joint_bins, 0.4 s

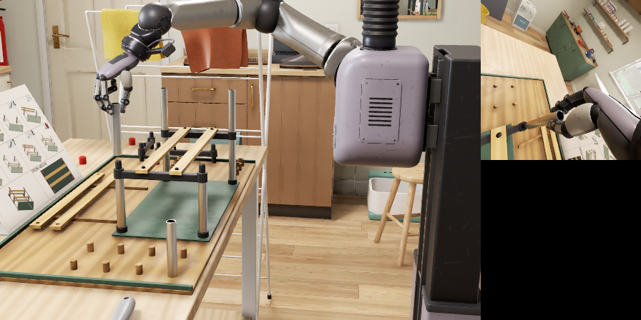R joints 120 32 68 87 -76 -52 19, 575 -16 289, 0 0 -100, 82 57 0, 11, tips 12 26 105, 20 49 106, 5 50 105, -8 36 48. Torso joints 837. Base. Camera 114 1261 556, 15 -95 -27, -99 -15 0

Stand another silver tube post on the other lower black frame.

125 128 127 129 128 132 129 0 128 128 128 128 128 128 128 128 128 128 128 128 128 128 128 128
